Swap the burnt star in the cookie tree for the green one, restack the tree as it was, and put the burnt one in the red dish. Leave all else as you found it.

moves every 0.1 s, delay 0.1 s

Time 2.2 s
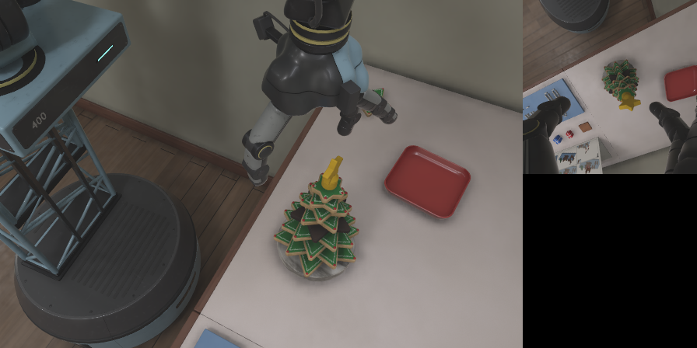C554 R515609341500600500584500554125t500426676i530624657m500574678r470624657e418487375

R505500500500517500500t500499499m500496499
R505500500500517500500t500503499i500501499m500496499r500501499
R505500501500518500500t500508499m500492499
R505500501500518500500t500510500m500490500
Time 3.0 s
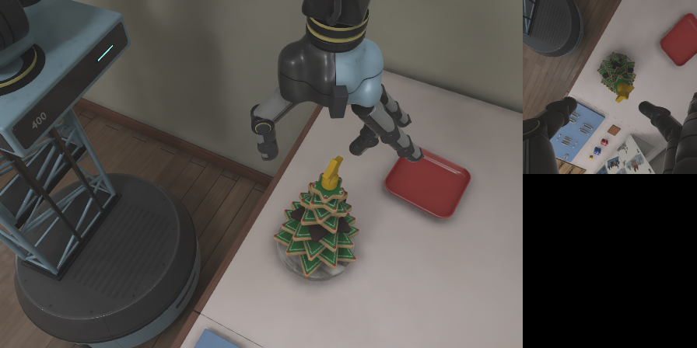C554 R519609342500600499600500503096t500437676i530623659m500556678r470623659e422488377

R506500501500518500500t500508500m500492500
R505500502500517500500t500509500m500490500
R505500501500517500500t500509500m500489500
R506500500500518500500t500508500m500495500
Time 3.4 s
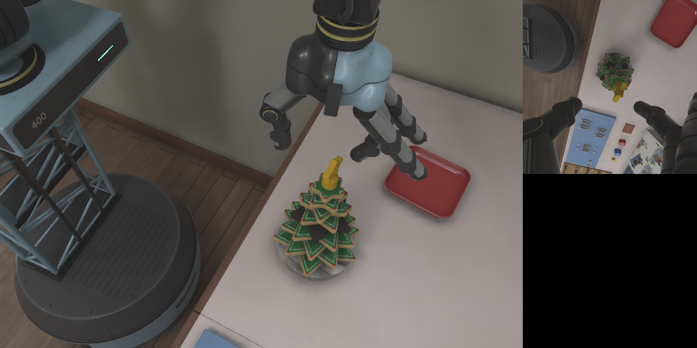C554 R521609343500600500597500477077t500446676i530623659m500546678r470623659e424489378

R507500501500518500500t500509500m500495500
R508500501500518500500t500510500m500495500
R507501501500516500500t500511500m500492500
R506501501500513500500t500512500m500490500
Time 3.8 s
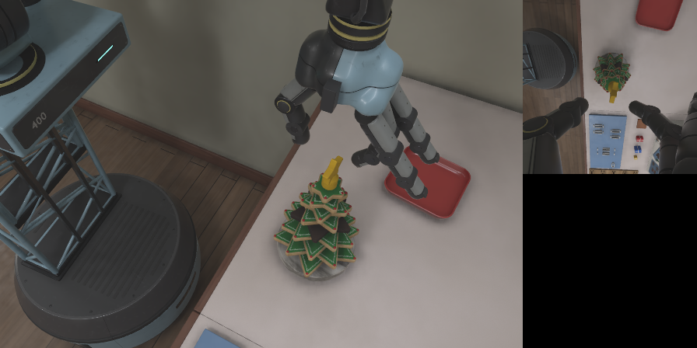C554 R525609343500600500588500452060t500456676i530623659m500539678r470623659e427489379

R505500501500509500500t500505500m500495500
Rt500506500m500495500
Rt500504499i500502498m500496499r500502498
Rt500510498i500499501m500487497r500499501
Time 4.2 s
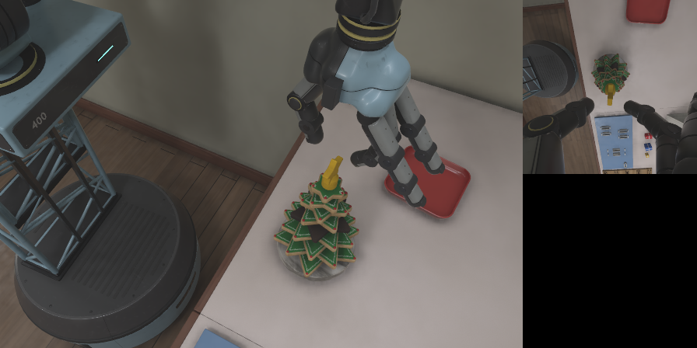C554 R526610343499600500582501443044t500464676i530623659m500532678r470623659e429490380

Rt500501499i500502498m500500501r500502498
R500501500t500503500i500502498m500498500r500502498
R500503500t500499500i500503497m500502501r500503497
R500507500t500503500i500502498m500495499r500502498
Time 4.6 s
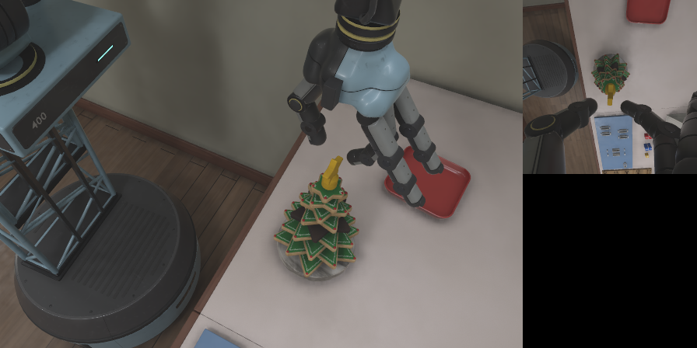C554 R526610343499600500582500443035t500469675i530621660m500527677r470621660e429490379

R500511500t500500501i500503497m500501501r500503497
R500515499m500501501
R500517499t500503500i500503497m500496500r500503497
R500518499t500501500i500504496m500499500r500504496
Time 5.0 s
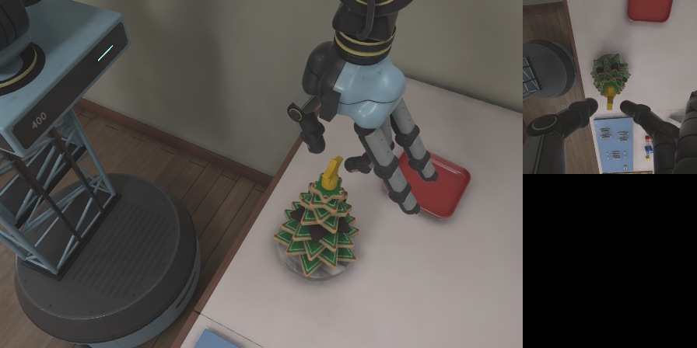C554 R526615343499600500582500443034t500469676i530621661m500526678r470621661e431491379

R501516500t500501500m500499500
R501512500t500504499i500503497m500495499r500503497
R500508500t500502500i500505496m500499500r500505496
Rt500501500
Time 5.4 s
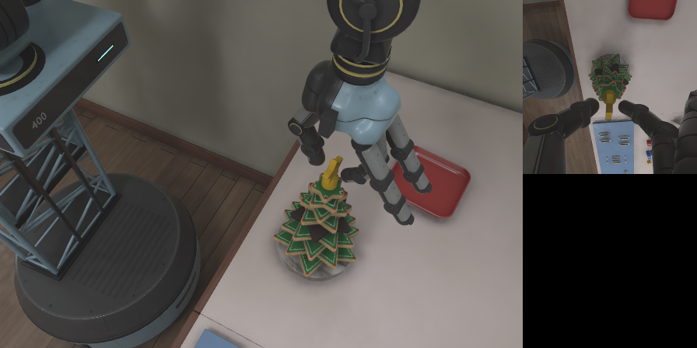C554 R527621343499600500582501443027t500472675i530620662m500522677r470620662e433493377

R500501500t500504499i500503497m500495498r500503497
Rt500501500i500503497m500501500r500503497
Rt500504501m500498501
Rt500503501m500498502
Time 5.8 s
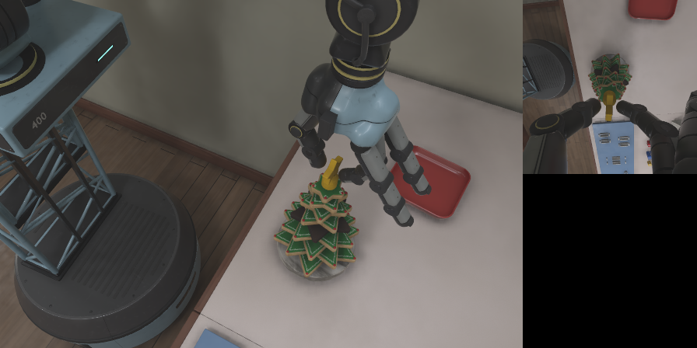C554 R527622343499600500582500443023t500474675i530620661m500521677r470620661e434493377

Rt500504501
Rt500505500m500495500
Rt500506500m500494500
Rt500506500m500494500
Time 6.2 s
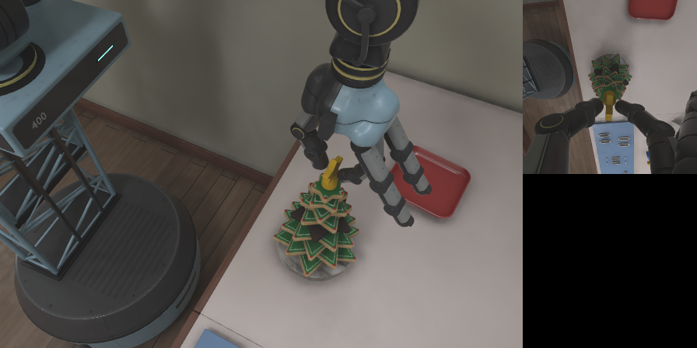C554 R527622343499600500582500443015t500479676i530621661m500517678r470621661e434493377

Rt500506500m500494500
Rt500506500m500494500
Rt500503499m500495498
Rt500506497i500501499m500490495r500501499
Rt500509495i500497502m500485492r500497502
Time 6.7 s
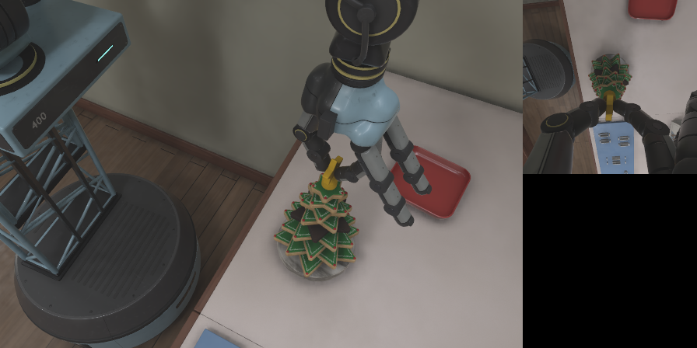C554 R527622343500600500582500443006t500483677i530621661m500513679r470621661e434493377

Ri500493505m500485493r500493505
Rt500510496i500493505m500484493r500493505
Ri500496503r500496503
hold
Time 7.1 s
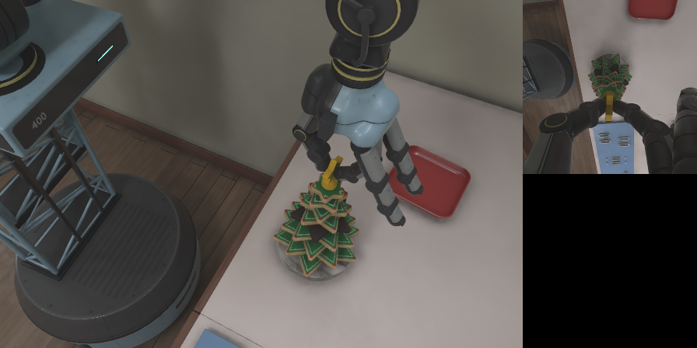C554 R527622343499600500582500443005t500484676i530609669m500512678r470609669e434493377

hold
Ri500501499r500501499
hold
hold
hold
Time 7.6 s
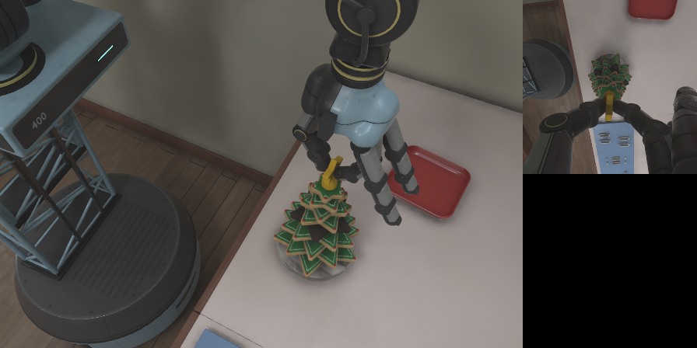C554 R527622343500600500582500443005t500484676i530606672m500512678r470606672e434493377

R500497500
R500495500
R500493500
R499493500
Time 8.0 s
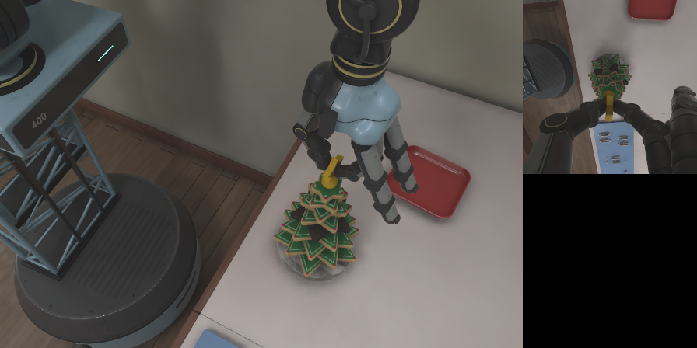C554 R527620343500600500582500443005t500484676i530604673m500512678r470604673e433493377

R500493499
R500491500
R500491500
R499491501
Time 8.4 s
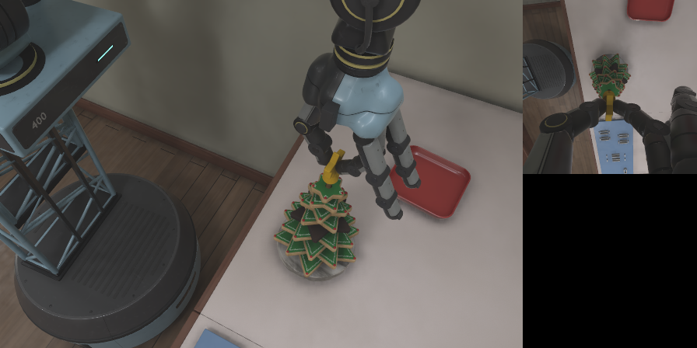C554 R527617343500600500582500443004t500484676i530604673m500512678r470604673e432492378

R500492500
R500493500
R500495500
R500496500
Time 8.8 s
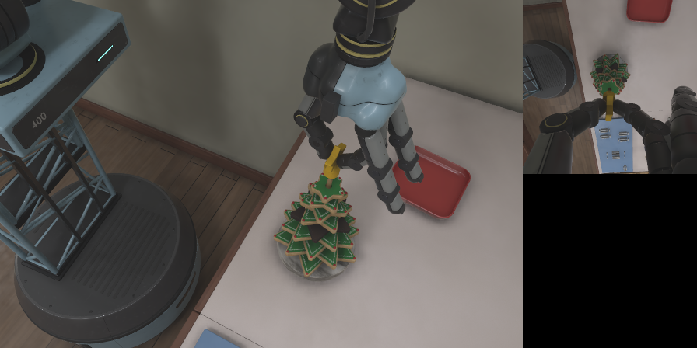C554 R527614343500600500582500443004t500484676i530604673m500512678r470604673e431491379

hold
hold
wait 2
R500500497
R501500493
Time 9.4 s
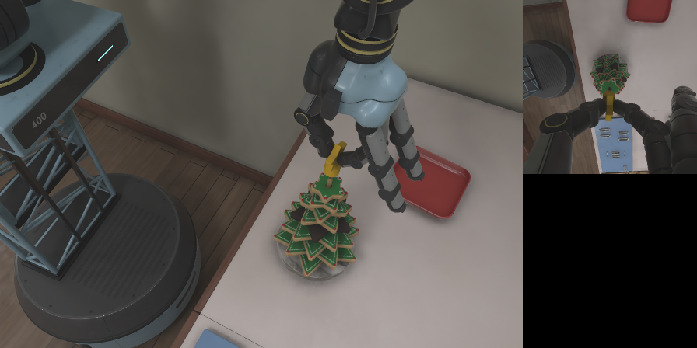C554 R527613343499600500582500443004t500484676i530604673m500512678r470604673e431491379

R502499486
R503499481
R504500474
R506500468
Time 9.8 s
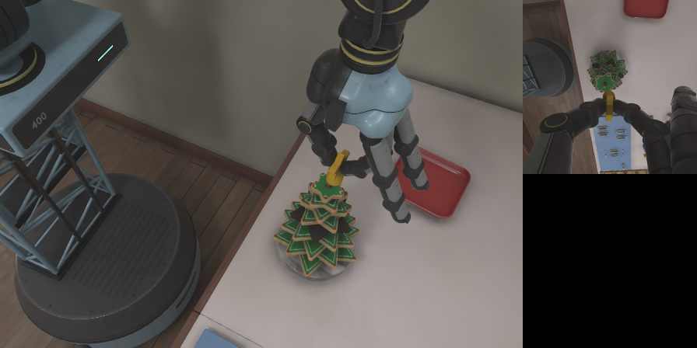C554 R527613338499600500582501443004t500484676i530604673m500512678r470604673e432492377

R507500462
R508501457
R508506453
R509513452
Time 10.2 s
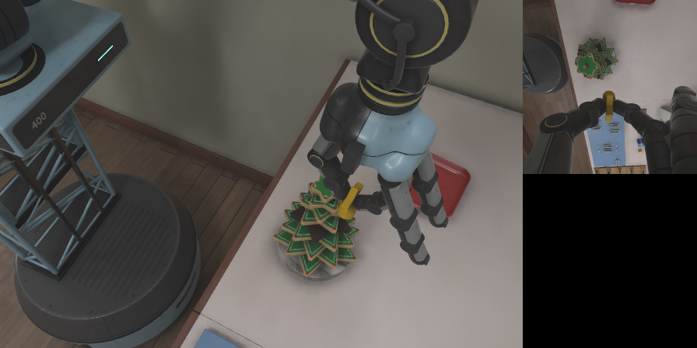C554 R530613323499600500582501443004t500484676i530604673m500512678r470604673e437497369

R508522456
R507530463499500499500
R505539473
R504545482
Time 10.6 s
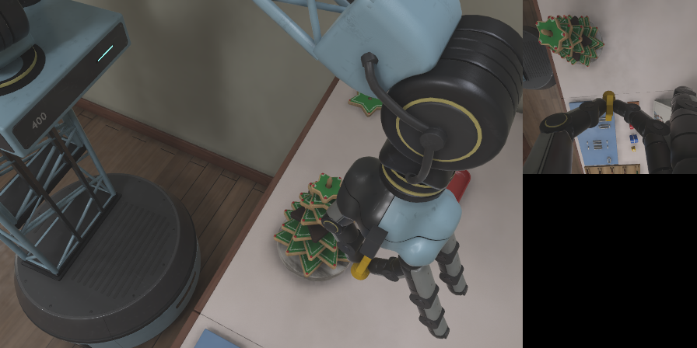C554 R534622304499600500582501443004t500484676i530604673m500512678r470604673e444506359

R503549490
R501550495e513519485
R500549498
R499548500
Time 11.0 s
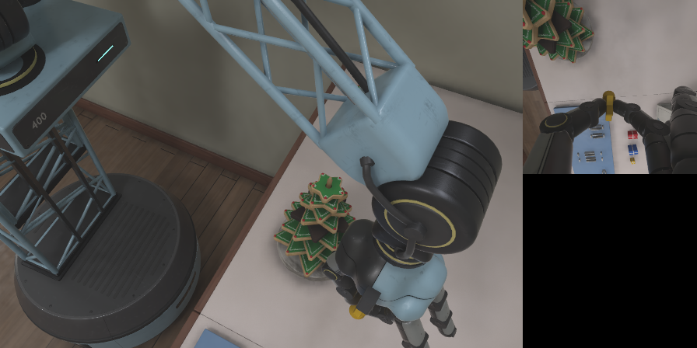C554 R535642299499600500582501443004t500484676i530604673m500512678r470604673e451515352

R500544502
R500539501
R499532500
R499526500
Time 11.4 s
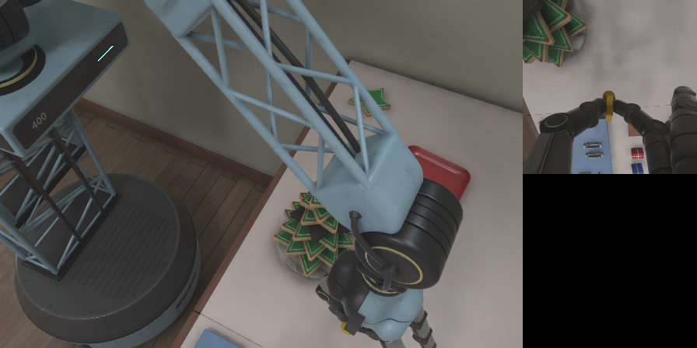C554 R535661299500600500582500443004t500484676i530604673m500512678r470604673e457523347

R499520501
R499515500
R499514500
R500513500
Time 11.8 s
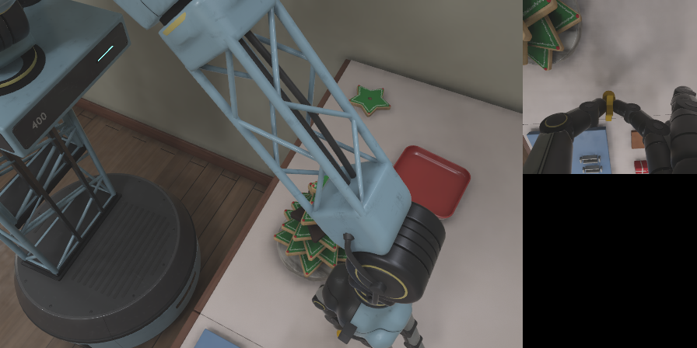C554 R535670299500600500582500443004t500484676i530604673m500512678r470604673e459527346

R500511500
R500507499
R500504500
R500501500
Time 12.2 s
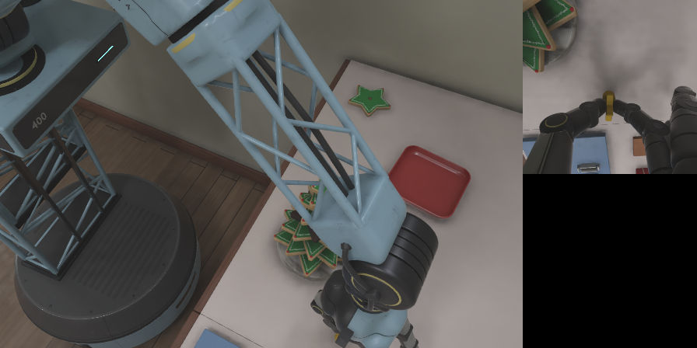C554 R535675299500600500582500443004t500484676i530604673m500512678r470604673e461529345

hold
hold
R500501500
R500502500
R500503500
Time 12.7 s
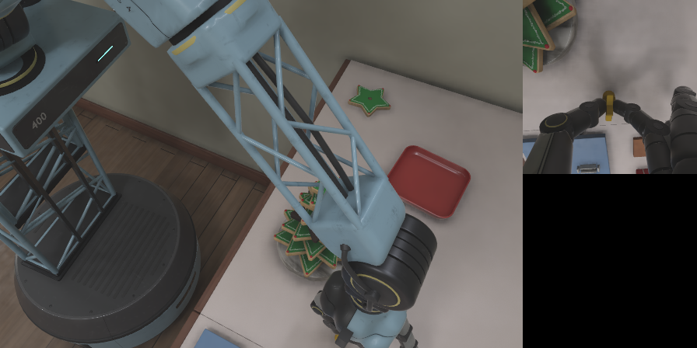C554 R535675299500600500582500443004t500484676i530604673m500512678r470604673e461530344

R499502500
R499501500
hold
hold
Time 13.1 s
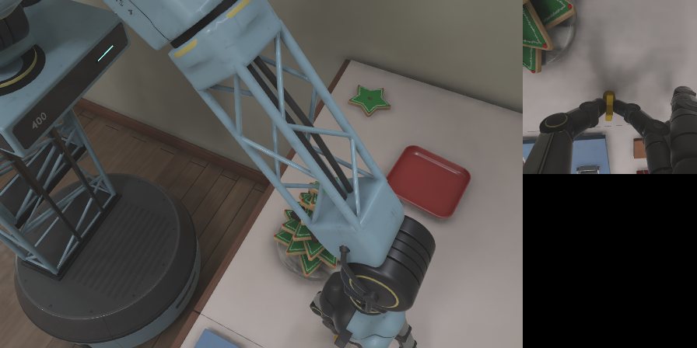C554 R535676299500600499582500443004t500484676i530604673m500512678r470604673e461530344

hold
R500501500
hold
R500502500
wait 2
Rt500508497i500503498m500489495r500503498
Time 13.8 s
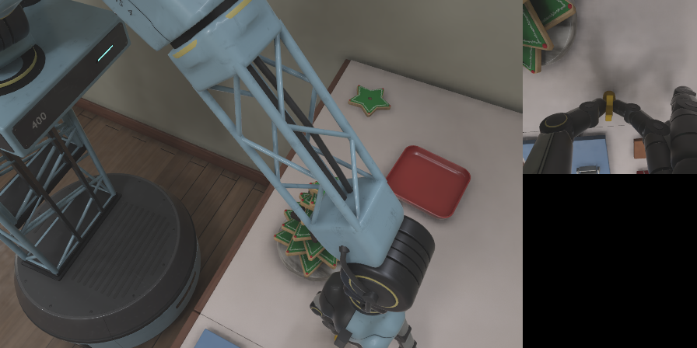C554 R535676299500600499582500443005t500484676i530604673m500512678r470604673e461530344

Rt500503499i500501499m500496499r500501499
Rt500499500i500501500m500501500r500501500
hold
Rt500499500
Rt500499500i500501500m500501500r500501500
Rt500497500i500502499m500503500r500502499
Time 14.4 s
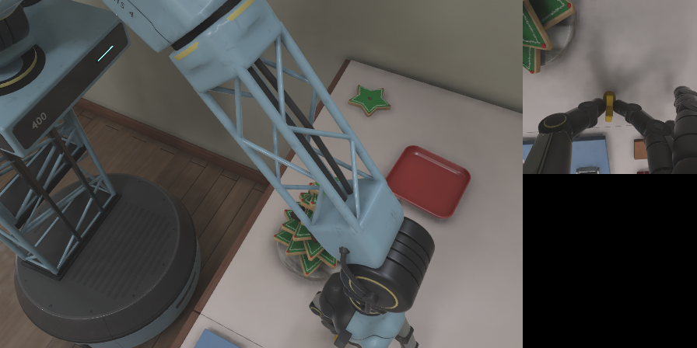C554 R535676299500600500582500443008t500482676i530604673m500514678r470604673e462530344

Rt500493500i500508495m500508500r500508495
Rt500490500i500513491m500511500r500513491
Rt500491500i500509493m500510500r500509493
Rt500495500i500512490r500512490
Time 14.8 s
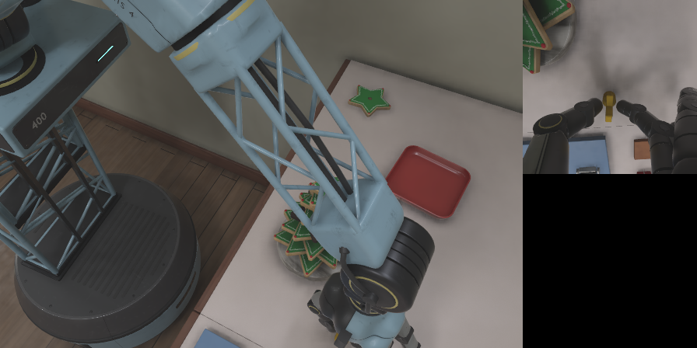C554 R535677299500600500582500443024t500475676i530612667m500522678r470612667e462530344

Ri500510492r500510492
hold
Ri500508493r500508493
hold
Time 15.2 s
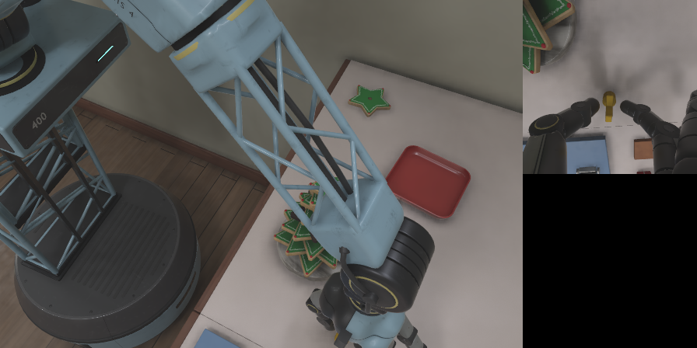C554 R535676299500600500582500443031t500472676i530621660m500527678r470621660e462530344

Ri500503497r500503497
Ri500504496r500504496
R500499500
R500496500
R500492500i500505496r500505496
R500486500i500503497
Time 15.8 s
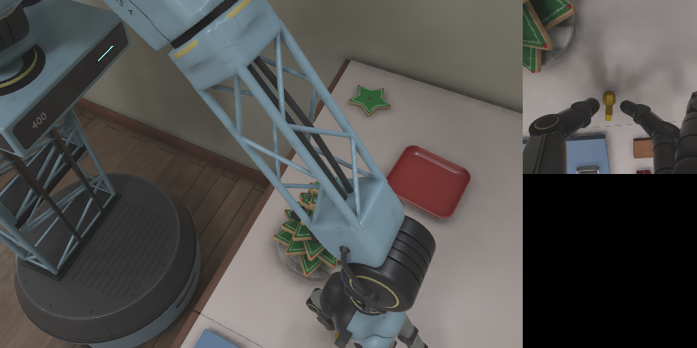C554 R535675299500600500582500443032t500472676i530622660m500527678r470622660e461530344

R500481500t500499500r500502498
R500473500
R500467500m500501500
R500461500t500498500m500502500
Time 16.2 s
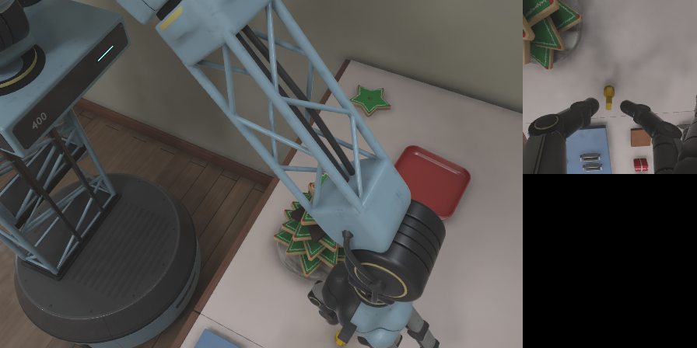C554 R535666299500600499582500443032t500471676i530624657m500527678r470625657e459526346

R500456500500499500500t500499500m500501500
R500452502501497500500t500497500m500503500
R499451504501496501500t500499500m500501500
R499450507500494501500t500497500m500503500
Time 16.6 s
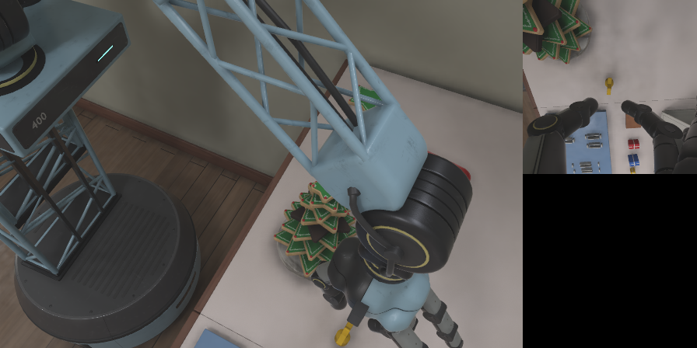C554 R535647299501600500584499445036t500469676i530624657m500529678r470625657e453517350

R498451512500493501500t500499500m500501500
R497453519500493500500t500496500m500503500
R496459526501493500500t500499500m500501500
R495468535501492501500t500496500m500503500
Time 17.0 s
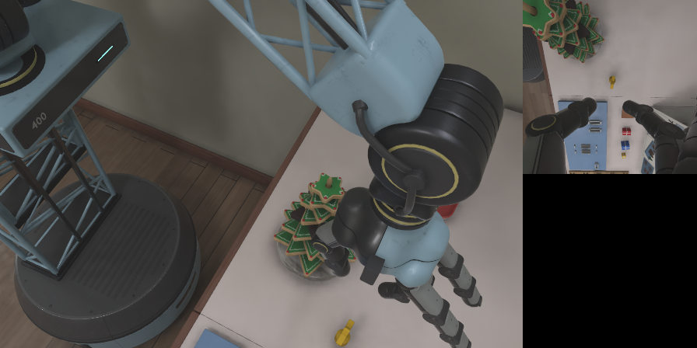C554 R534627305501600499589499454041t500467676i530624657m500531678r470625657e445507356

R494477542500492501500t500499500m500501500
R492488547500492501500t500496500m500504500
R491495549500493501500t500500499m500501500
R491499548501494501500t500496500m500504500
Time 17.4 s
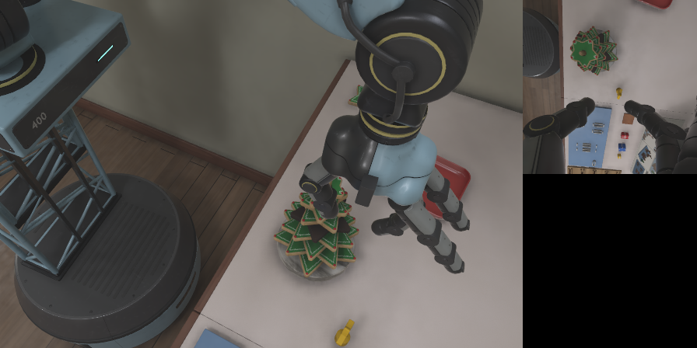C554 R531619323500600499593500464047t500464676i530624657m500534679r470625657e438499366

R492500547501495500500t500499500m500500499
R493504539t500496500m500503500
R495510531500499500500m500502500
R497516519t500498500
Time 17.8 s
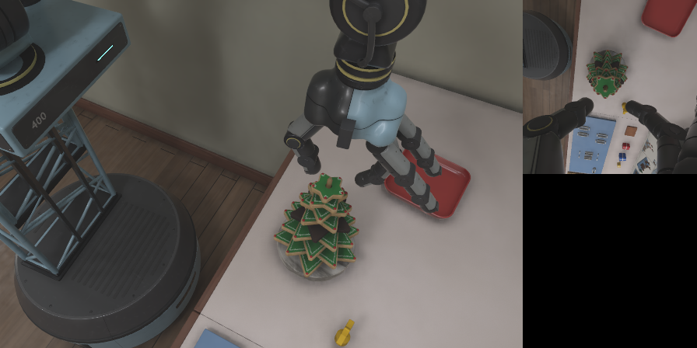C554 R527620341500600499595499470051t500462676i530624657m500536678r470625657e433493374

R498518510501499501500
R499514503
R500509501
R500504500
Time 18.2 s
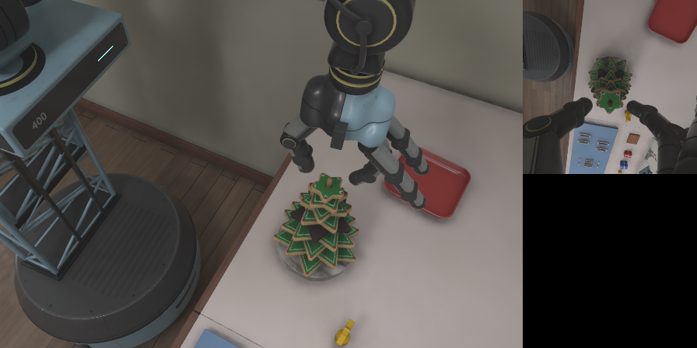C554 R527626345500600500596500471053t500460676i530624657m500537678r470625657e434494375

R500501500
hold
hold
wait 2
R500502500t500501500m500499500
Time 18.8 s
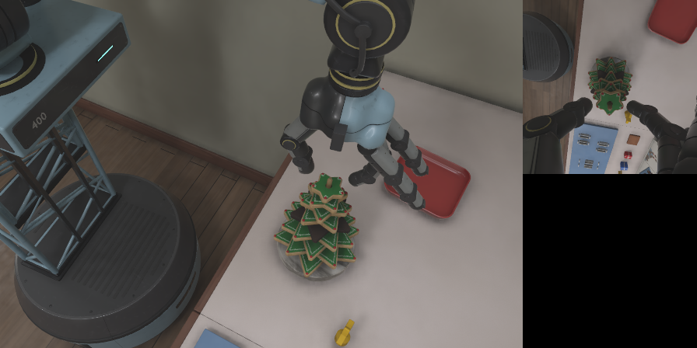C554 R527627345500600500596500471053t500460676i530624657m500537678r470625657e435494375

R500505500t500502500
R500508500t500503499i500499501m500495499r500499501
R501510500t500502500i500501500m500498500r500500499
R501510500t500502499i500500501m500497499r500499500
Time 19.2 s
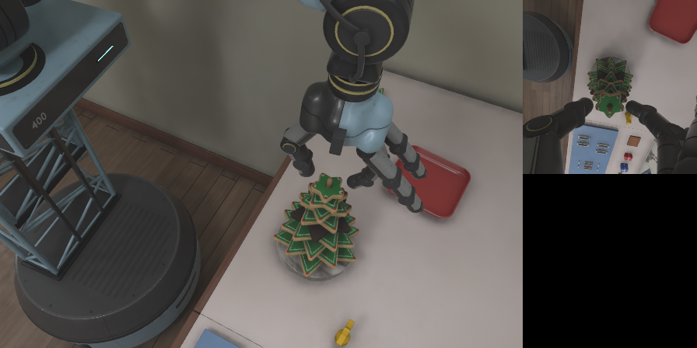C554 R527629345500600500596500471049t500462676i530624657m500534678r470624657e436495374

R500510500t500501500i500499500m500499500r500501499
R500508500t500502500m500497500r500501500
R500505500t500504500i500497503m500493499r500498502
Rt500501500i500502499m500499500r500499501
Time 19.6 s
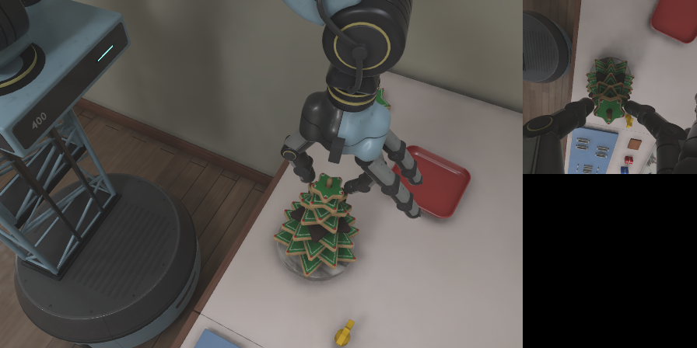C554 R527633345500600500596500471045t500464675i530623658m500532678r470625656e438496373

Rm500503500
Rt500501501i500501499m500500501
Rt500504501m500496501r500501499
Rm500496500
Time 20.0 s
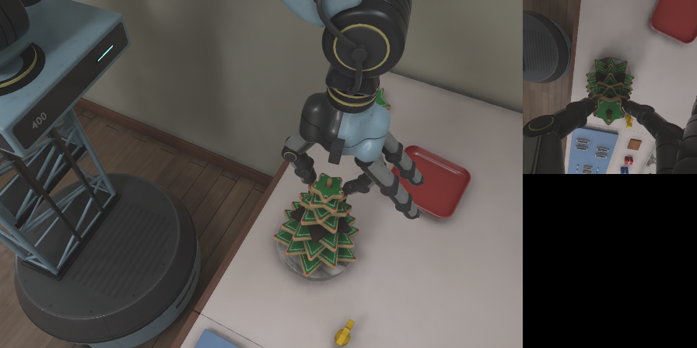C554 R527634345500600500596500471042t500466676i530624657m500531678r470624658e438496373

Rt500506500m500495500
Rt500506500m500495500
Rt500501500m500499500
Rt500503498i500499501m500495498r500499501
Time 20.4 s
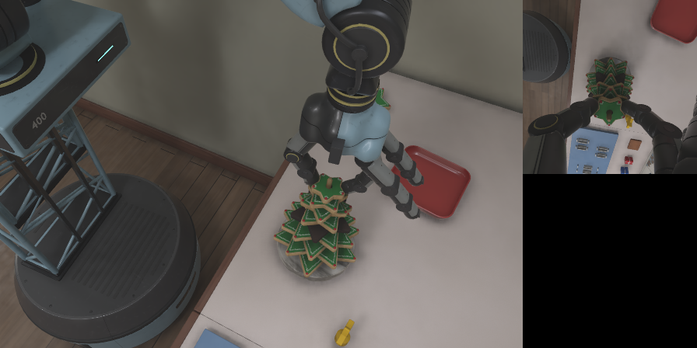C554 R527633345500600500596500471034t500470677i530624657m500527679r470624657e438496373

Rt500506498i500495504m500490497r500494505
Rt500509497i500493506m500486496r500493506
Ri500492506r500492506
Rt500510498i500492506m500487496r500492506
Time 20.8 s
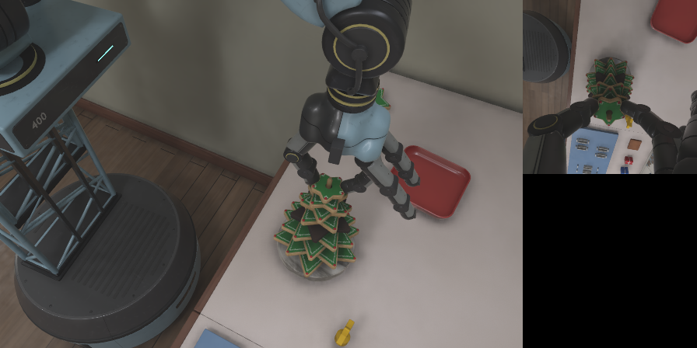C554 R527634345500600500596500471032t500471676i530619662m500526678r470619662e438496373

Rt500506498i500492506m500491497r500492506
Rt500505499i500492505m500494498r500492505
Ri500492505r500492505
R500498500i500493504m500493498r500492505
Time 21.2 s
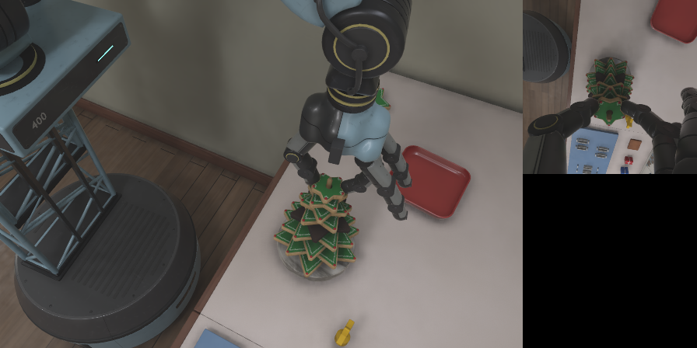C554 R527634345500600500596500471032t500471676i530609669m500527678r470609669e438496373

R500496500t500504499i500494503
R499493500
R499491499
R500489499
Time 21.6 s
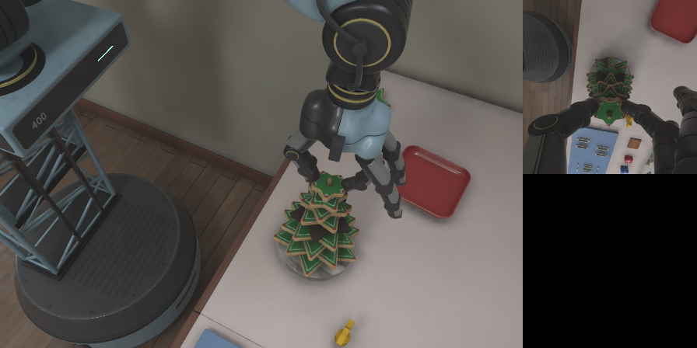C554 R527632345500600500596500471032t500471676i530602672m500527678r470603673e437496374

R500488500
R500488500
R500489499
R500489499
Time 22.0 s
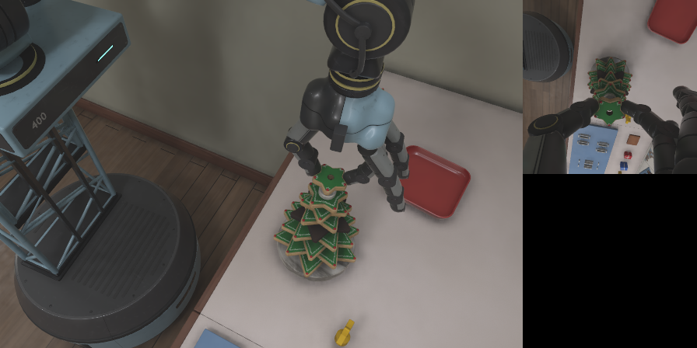C554 R527627345500600500596500471032t500471676i530602673m500527678r470602673e435495375

R500489500
R500489500
R500490500
R500493500
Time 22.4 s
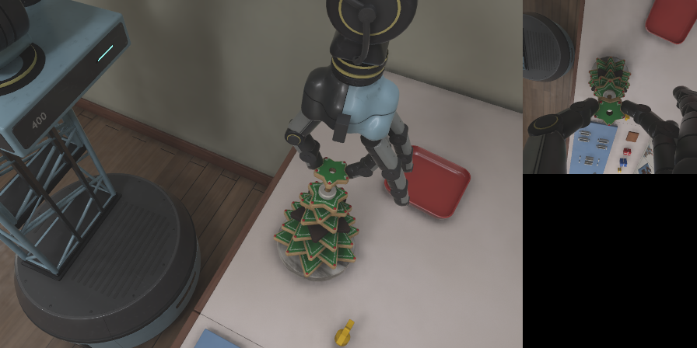C554 R527622345500600500596500471032t500471676i530602673m500527678r470602673e433493376

R500496500
R500498500
hold
hold
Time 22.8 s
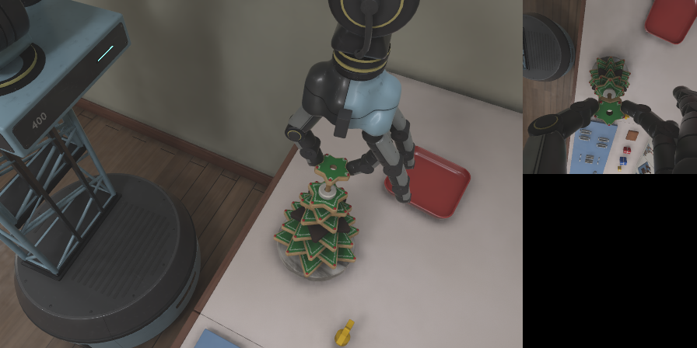C554 R527621345500600500596500471032t500471676i530602673m500527678r470602673e432493376

hold
R503500498
R505500495
R509500490
R513500486e509507489
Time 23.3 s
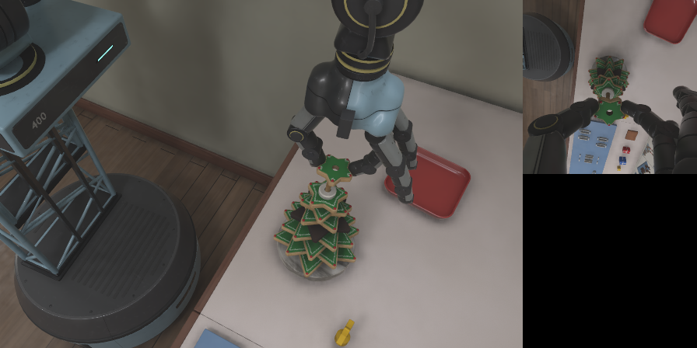C554 R528620344500600500596500471032t500471676i530602673m500527678r470602673e433493376

R518500482e512510486
R522501478
R527501473
R530502469
